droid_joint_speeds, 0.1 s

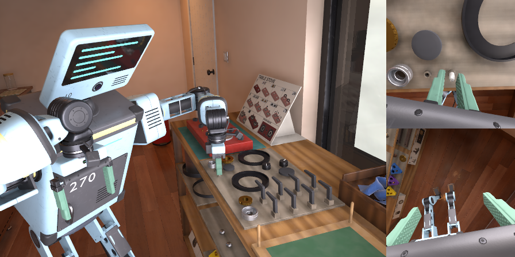R joints 134 45 -75 125 -63 104 -94, 352 -175 1110, 0 0 -100, 0 -100 0, 110. L joints -54 95 80 133 91 -89 85, 348 370 936, 0 0 -100, 60 -80 0, 21. Torso joints 409. Base. Camera 929 -491 1479, -59 74 -33, 79 60 -8

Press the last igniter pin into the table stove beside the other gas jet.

[0.00, 0.00, 0.00, 0.00, 0.00, 0.00, 0.00, 0.00, -0.02, 0.00, -0.02, 0.01, -0.03, 0.03, 0.01, 0.81, 0.000, 0.000, 0.000, 0.00]
